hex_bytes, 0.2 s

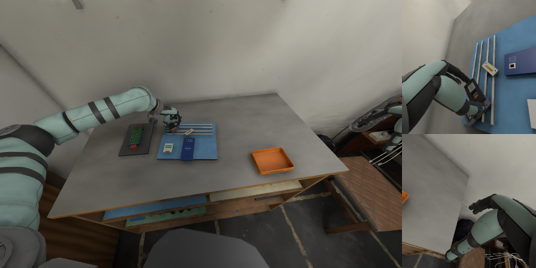R 482 292 248, 0 100 0, 15 0 99, 81, tips 13 -10 103, 18 89 104, 3 90 105. L -136 438 446, -1 100 -1, -78 -1 -63, 29, tips 13 -11 104, 13 -67 105, 6 -38 52. Base. Head 8 41. Camera 509, -2 75 66, 100 2 0

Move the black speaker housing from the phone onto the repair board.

7FB7FF8028008008000008008008008008008008008008008BE7498E37E87FD72ED428008008008007E7800800800800800800800800800
